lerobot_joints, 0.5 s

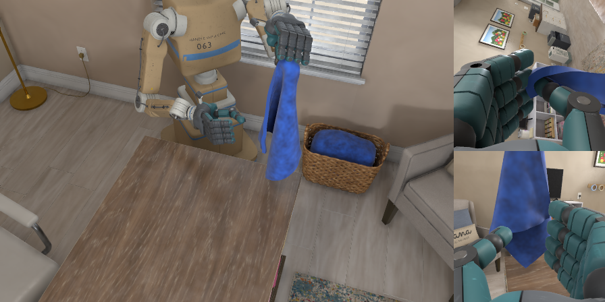R joints 17 23 114 60 -26 62, 668 -181 992, 86 49 17, 49 -87 1, 52, tips 0 -40 180, 43 37 183, 14 37 183, -14 37 183, -43 37 183. L joints 91 5 71 7 -67 33, 814 -58 1355, 94 -34 -9, -20 -29 -94, 0, tips 0 17 180, 43 -4 183, 14 -4 183, -14 -4 183, -43 -4 183. Torso joints 367. Camera 1728 -751 2145, -61 31 -73, 45 89 0
{"right_j1.pos": 16.6, "right_j2.pos": 23.0, "right_j3.pos": 113.9, "right_j4.pos": 59.5, "right_j5.pos": -26.2, "right_j6.pos": 62.3, "right_grip.pos": 33, "right_thumb_x.pos": 0.0, "right_thumb_y.pos": -40.3, "right_thumb_z.pos": 180.5, "right_index_x.pos": 42.7, "right_index_y.pos": 37.2, "right_index_z.pos": 183.3, "right_middle_x.pos": 14.2, "right_middle_y.pos": 37.2, "right_middle_z.pos": 183.3, "right_ring_x.pos": -14.2, "right_ring_y.pos": 37.2, "right_ring_z.pos": 183.3, "right_little_x.pos": -42.7, "right_little_y.pos": 37.2, "right_little_z.pos": 183.3, "left_j1.pos": 91.4, "left_j2.pos": 4.7, "left_j3.pos": 70.7, "left_j4.pos": 7.2, "left_j5.pos": -67.0, "left_j6.pos": 32.8, "left_grip.pos": 0, "left_thumb_x.pos": 0.0, "left_thumb_y.pos": 17.4, "left_thumb_z.pos": 179.8, "left_index_x.pos": 42.7, "left_index_y.pos": -4.3, "left_index_z.pos": 183.4, "left_middle_x.pos": 14.2, "left_middle_y.pos": -4.3, "left_middle_z.pos": 183.4, "left_ring_x.pos": -14.2, "left_ring_y.pos": -4.3, "left_ring_z.pos": 183.4, "left_little_x.pos": -42.7, "left_little_y.pos": -4.2, "left_little_z.pos": 183.3, "t1.pos": 366.6}

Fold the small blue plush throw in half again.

{"right_j1.pos": 16.6, "right_j2.pos": 23.0, "right_j3.pos": 113.9, "right_j4.pos": 59.4, "right_j5.pos": -26.2, "right_j6.pos": 62.5, "right_grip.pos": 33, "right_thumb_x.pos": 0.0, "right_thumb_y.pos": -40.8, "right_thumb_z.pos": 179.9, "right_index_x.pos": 42.7, "right_index_y.pos": 36.9, "right_index_z.pos": 183.6, "right_middle_x.pos": 14.2, "right_middle_y.pos": 37.5, "right_middle_z.pos": 183.1, "right_ring_x.pos": -14.2, "right_ring_y.pos": 37.6, "right_ring_z.pos": 183.1, "right_little_x.pos": -42.7, "right_little_y.pos": 36.9, "right_little_z.pos": 183.6, "left_j1.pos": 91.4, "left_j2.pos": 4.7, "left_j3.pos": 70.7, "left_j4.pos": 7.2, "left_j5.pos": -67.0, "left_j6.pos": 32.9, "left_grip.pos": 0, "left_thumb_x.pos": 0.0, "left_thumb_y.pos": -5.6, "left_thumb_z.pos": 168.3, "left_index_x.pos": 42.7, "left_index_y.pos": 6.3, "left_index_z.pos": 178.1, "left_middle_x.pos": 14.2, "left_middle_y.pos": 6.3, "left_middle_z.pos": 178.1, "left_ring_x.pos": -14.2, "left_ring_y.pos": 6.3, "left_ring_z.pos": 178.1, "left_little_x.pos": -42.7, "left_little_y.pos": 6.4, "left_little_z.pos": 178.1, "t1.pos": 366.6}
